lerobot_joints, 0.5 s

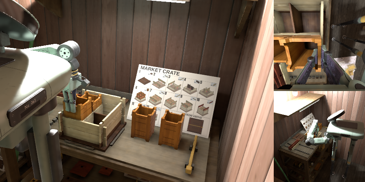R joints -62 107 45 138 44 104 11, 441 -55 173, 0 0 -100, -99 17 0, 7. Torso joints 601. Base. Camera -379 -470 663, 90 15 -41, 19 -98 6
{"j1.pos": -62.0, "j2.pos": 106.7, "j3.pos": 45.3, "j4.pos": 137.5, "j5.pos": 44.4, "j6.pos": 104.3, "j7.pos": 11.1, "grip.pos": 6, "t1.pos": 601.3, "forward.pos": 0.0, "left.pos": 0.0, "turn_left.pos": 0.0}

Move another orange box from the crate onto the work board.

{"j1.pos": -61.7, "j2.pos": 107.4, "j3.pos": 44.4, "j4.pos": 136.4, "j5.pos": 43.7, "j6.pos": 104.8, "j7.pos": 11.1, "grip.pos": 0, "t1.pos": 601.4, "forward.pos": -0.2, "left.pos": -0.1, "turn_left.pos": 0.0}
